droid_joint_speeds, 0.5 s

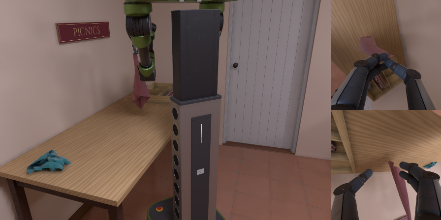R joints 21 8 105 31 -75 -161, 569 -253 262, 14 63 -76, -93 34 12, 59, tips 0 -39 146, 12 38 146, -12 37 147. L joints -27 31 118 -44 -95 -161, 607 85 505, 34 20 -92, 87 30 39, 0, tips 0 5 144, 12 -4 147, -12 0 145. Torso joints 788. Base. Camera -1204 649 726, 86 -38 -34, -41 -91 -3

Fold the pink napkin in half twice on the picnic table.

[0.00, -0.02, 0.03, 0.00, 0.01, 0.03, 0.58, 0.000, 0.011, 0.000, 0.000, -0.007, 0.000, 0.000, -0.009, 0.000, 0.02, 0.01, -0.04, 0.00, -0.06, 0.19, 1.00, 0.000, 0.000, 0.000, 0.000, 0.000, 0.000, 0.000, 0.000, 0.000, 0.000, 0.000, 0.000, 0.000]
